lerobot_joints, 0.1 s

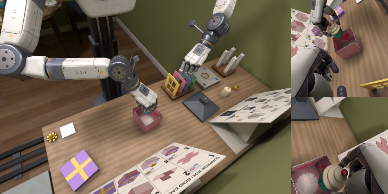R joints 48 33 -71 104 37 -57 30, 525 -36 157, 3 1 -100, 77 64 3, 30, tips 15 15 124, 15 75 126, 7 45 63, -10 42 56, -22 41 51. L joints 115 50 -148 109 -39 22 115, 472 207 220, 0 0 -100, -26 97 0, 15, tips 17 -25 106, 17 -68 108, 6 -44 74, -10 -40 66, -22 -39 60. Torso joints 843. Camera 796 -249 687, -48 36 -80, 50 86 8
{"right_j1.pos": 48.2, "right_j2.pos": 33.5, "right_j3.pos": -71.5, "right_j4.pos": 103.9, "right_j5.pos": 36.6, "right_j6.pos": -57.1, "right_j7.pos": 29.7, "right_grip.pos": 31, "right_thumb_x.pos": 14.9, "right_thumb_y.pos": 15.2, "right_thumb_z.pos": 124.2, "right_index_x.pos": 15.0, "right_index_y.pos": 74.8, "right_index_z.pos": 125.6, "right_middle_x.pos": 6.5, "right_middle_y.pos": 44.9, "right_middle_z.pos": 62.8, "right_ring_x.pos": -9.7, "right_ring_y.pos": 42.4, "right_ring_z.pos": 56.2, "right_little_x.pos": -21.6, "right_little_y.pos": 41.5, "right_little_z.pos": 51.3, "left_j1.pos": 114.8, "left_j2.pos": 50.3, "left_j3.pos": -147.8, "left_j4.pos": 108.6, "left_j5.pos": -39.4, "left_j6.pos": 21.9, "left_j7.pos": 114.7, "left_grip.pos": 16, "left_thumb_x.pos": 16.9, "left_thumb_y.pos": -25.4, "left_thumb_z.pos": 105.9, "left_index_x.pos": 17.1, "left_index_y.pos": -67.8, "left_index_z.pos": 107.5, "left_middle_x.pos": 6.5, "left_middle_y.pos": -43.5, "left_middle_z.pos": 74.3, "left_ring_x.pos": -10.0, "left_ring_y.pos": -40.3, "left_ring_z.pos": 66.4, "left_little_x.pos": -21.5, "left_little_y.pos": -39.3, "left_little_z.pos": 59.8, "t1.pos": 842.8}

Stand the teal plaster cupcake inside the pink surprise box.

{"right_j1.pos": 47.4, "right_j2.pos": 31.2, "right_j3.pos": -71.9, "right_j4.pos": 101.9, "right_j5.pos": 34.7, "right_j6.pos": -56.6, "right_j7.pos": 30.2, "right_grip.pos": 15, "right_thumb_x.pos": 15.2, "right_thumb_y.pos": 24.0, "right_thumb_z.pos": 123.3, "right_index_x.pos": 15.9, "right_index_y.pos": 66.1, "right_index_z.pos": 124.5, "right_middle_x.pos": 6.5, "right_middle_y.pos": 44.9, "right_middle_z.pos": 62.7, "right_ring_x.pos": -9.8, "right_ring_y.pos": 42.6, "right_ring_z.pos": 55.8, "right_little_x.pos": -21.0, "right_little_y.pos": 40.6, "right_little_z.pos": 52.1, "left_j1.pos": 114.8, "left_j2.pos": 50.3, "left_j3.pos": -147.8, "left_j4.pos": 108.6, "left_j5.pos": -39.4, "left_j6.pos": 21.9, "left_j7.pos": 114.7, "left_grip.pos": 16, "left_thumb_x.pos": 16.9, "left_thumb_y.pos": -25.4, "left_thumb_z.pos": 105.9, "left_index_x.pos": 16.7, "left_index_y.pos": -67.9, "left_index_z.pos": 107.5, "left_middle_x.pos": 6.5, "left_middle_y.pos": -43.5, "left_middle_z.pos": 74.4, "left_ring_x.pos": -10.0, "left_ring_y.pos": -41.0, "left_ring_z.pos": 66.0, "left_little_x.pos": -20.6, "left_little_y.pos": -39.3, "left_little_z.pos": 59.4, "t1.pos": 842.8}
